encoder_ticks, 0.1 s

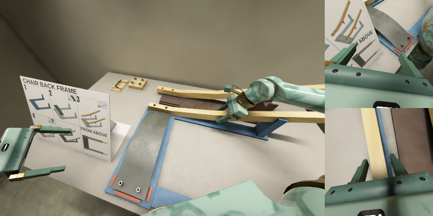R joints 20 88 -26 116 -102 66 -56, 415 -377 76, 21 35 -91, 86 -51 0, 56. L joints 2 58 14 127 -100 95 -87, 368 251 172, 11 -79 -61, -99 -6 -11, 110. Torso joints 280. Base. Head -14 49. Camera 166 -19 512, 64 -16 -75, -25 -97 0
2274,3048,1748,3365,887,2802,1407,56,2076,2712,2211,3495,912,3126,1057,110,280,0,0,2048,1886,2603

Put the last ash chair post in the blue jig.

2275,3054,1749,3369,891,2801,1408,56,2076,2712,2211,3495,912,3126,1057,110,280,0,0,2048,1885,2603
